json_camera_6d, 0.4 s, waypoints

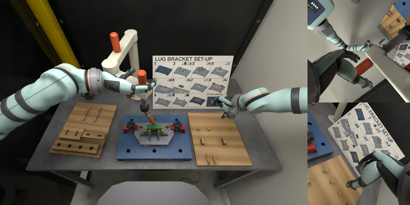R 295 36 645, 0 62 78, -26 -75 60, 40, tips 13 3 105, 12 75 105, 5 36 62. L -34 -76 422, 63 -49 61, -77 -50 39, 71, tips 13 2 105, 20 -81 105, 5 -81 105. Base. Head 0 50. Camera 690, 0 -62 -78
{"right": {"position": [0.295, 0.036, 0.645], "rotation": [-0.965, 0.206, -0.165, -0.264, -0.754, 0.602], "gripper": 0.040, "thumb": [0.013, 0.003, 0.105], "index": [0.012, 0.075, 0.105], "middle": [0.005, 0.036, 0.062]}, "left": {"position": [-0.034, -0.076, 0.422], "rotation": [-0.115, 0.717, 0.688, -0.771, -0.501, 0.393], "gripper": 0.071, "thumb": [0.013, 0.002, 0.105], "index": [0.020, -0.081, 0.105], "middle": [0.005, -0.081, 0.105]}, "base": [0.000, 0.000, 0.000], "head": [0.002, 0.871]}

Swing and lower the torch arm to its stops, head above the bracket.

{"right": {"position": [0.295, 0.036, 0.646], "rotation": [-0.965, 0.206, -0.165, -0.264, -0.754, 0.602], "gripper": 0.039, "thumb": [0.013, 0.004, 0.104], "index": [0.013, 0.075, 0.105], "middle": [0.005, 0.036, 0.063]}, "left": {"position": [-0.071, -0.050, 0.384], "rotation": [-0.113, 0.717, 0.687, -0.768, -0.502, 0.397], "gripper": 0.071, "thumb": [0.013, 0.003, 0.104], "index": [0.020, -0.081, 0.105], "middle": [0.006, -0.080, 0.105]}, "base": [0.000, 0.000, 0.000], "head": [0.001, 0.871]}
